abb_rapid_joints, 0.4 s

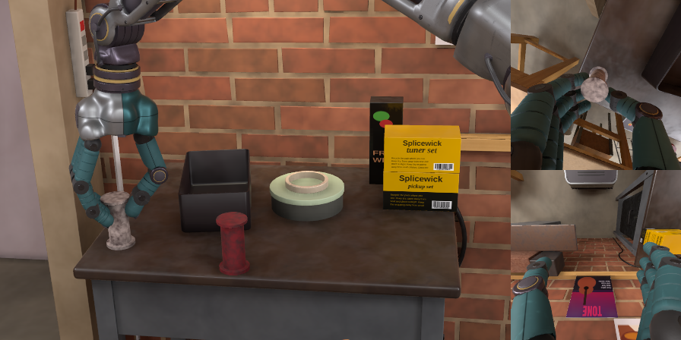R joints -26 43 -5 83 -17 62 -59, 715 48 1234, 0 0 -100, 0 100 0, 202, tips 0 -119 232, 37 116 235, 0 116 235, -37 116 235. L joints 43 46 -27 64 5 52 56, 460 930 1025, -5 9 -99, 43 -90 -10, 27, tips 0 29 231, 37 -27 234, 0 -27 234, -37 -24 233. Torso joints 255. Camera -938 386 1690, 91 18 -38, 17 -98 -4
T_ROB_R: MoveAbsJ [-26.5,43.0,-5.2,83.4,-16.9,62.4,-58.6], vmax, fine, tool0;
T_ROB_R: g_MoveTo 201.7;
T_ROB_R: Set_thumb [0.0,-119.0,232.1];
T_ROB_R: Set_index [36.8,116.3,234.7];
T_ROB_R: Set_middle [0.0,116.3,234.7];
T_ROB_R: Set_ring [-36.8,116.3,234.7];
T_ROB_L: MoveAbsJ [42.6,46.2,-26.6,64.0,4.7,52.2,55.5], vmax, fine, tool0;
T_ROB_L: g_MoveTo 27.2;
T_ROB_L: Set_thumb [0.0,28.5,230.5];
T_ROB_L: Set_index [36.8,-26.6,233.8];
T_ROB_L: Set_middle [0.0,-27.0,234.2];
T_ROB_L: Set_ring [-36.8,-24.2,233.3];
Set_torso [255.0];

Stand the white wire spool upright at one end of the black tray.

T_ROB_R: MoveAbsJ [-26.5,42.9,-5.2,83.5,-16.9,62.4,-58.6], vmax, fine, tool0;
T_ROB_L: MoveAbsJ [42.1,44.9,-26.9,64.2,4.4,53.3,55.5], vmax, fine, tool0;
T_ROB_L: g_MoveTo 12.1;
T_ROB_L: Set_thumb [0.0,24.4,229.4];
T_ROB_L: Set_index [36.9,-22.6,232.9];
T_ROB_L: Set_middle [0.0,-22.0,233.2];
T_ROB_L: Set_ring [-36.9,-23.5,232.7];
